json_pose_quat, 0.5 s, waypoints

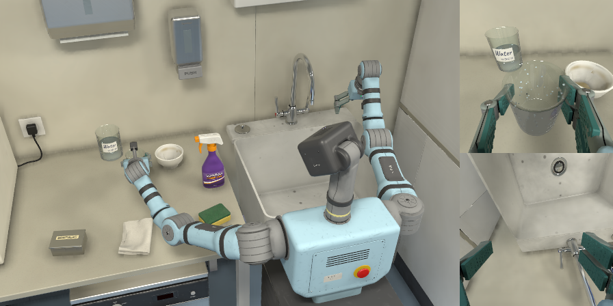R 599 -325 1086, 42 -8 -90, 20 98 1, 120. L 664 478 959, 89 -2 -45, -2 -100 -1, 67. Camera -833 472 2077, 78 -18 -60, -24 -97 -2
{"right": {"position": [0.599, -0.325, 1.086], "rotation": [0.220, 0.099, 0.970, -0.020], "gripper": 0.120}, "left": {"position": [0.664, 0.478, 0.959], "rotation": [0.001, 0.853, -0.014, 0.522], "gripper": 0.067}}

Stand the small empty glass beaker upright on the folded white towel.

{"right": {"rotation": [0.221, 0.099, 0.970, -0.020]}, "left": {"position": [0.492, 0.497, 0.964], "rotation": [0.159, 0.810, -0.269, 0.496], "gripper": 0.057}}
